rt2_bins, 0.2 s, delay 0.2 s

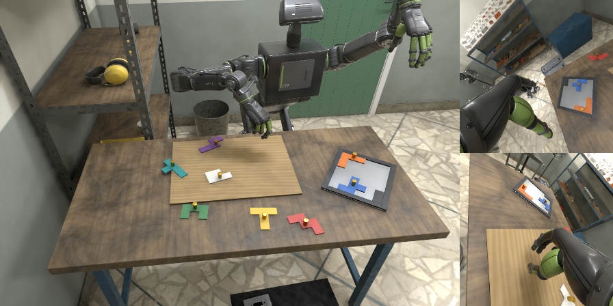R 407 -269 940, 2 -2 -100, 74 67 0, 29, tips 15 25 124, 24 69 125, 6 69 125, -10 40 66, -22 39 60. L 532 148 1264, 0 -1 -100, -100 0 0, 96, tips 15 12 123, 21 -106 124, 4 -106 125, -13 -107 122, -28 -104 102. Base. Camera 1363 -599 1687, -75 17 -64, 22 98 -1

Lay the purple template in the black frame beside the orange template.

0 112 88 127 128 129 146 177 128 128 128 128 128 128 128 128 128 128 128 128 128 128 128 128 128 128 128 128 128 0 128 128 128 128 128 128 128 128 128 128 128 128 128 128 128 128 128 128
